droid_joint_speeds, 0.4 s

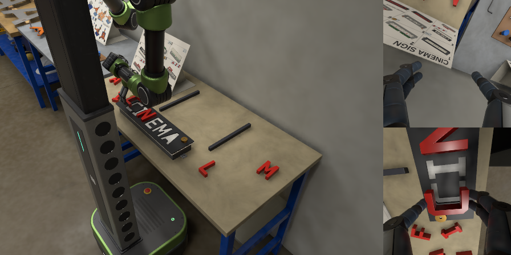R joints -88 1 91 -41 -91 -93, 166 164 93, 1 -1 -100, -100 0 -1, 74, tips 0 -45 145, 12 46 147, -12 46 147. L joints 32 32 92 -41 -107 -122, 517 573 353, 0 0 -100, -31 95 0, 96, tips 0 57 146, 12 -56 147, -12 -56 147. Torso joints 826. Base. Camera -412 -993 961, 49 59 -64, 77 -64 0

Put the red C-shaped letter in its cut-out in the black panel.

[0.00, 0.01, -0.01, 0.00, 0.01, 0.00, 0.53, 0.000, 0.000, 0.000, 0.000, 0.000, 0.000, 0.000, 0.000, 0.000, 0.00, 0.00, 0.00, 0.00, 0.00, 0.00, 0.24, 0.000, 0.000, 0.000, 0.000, 0.000, 0.000, 0.000, 0.000, 0.000, 0.000, 0.000, 0.000, 0.000]
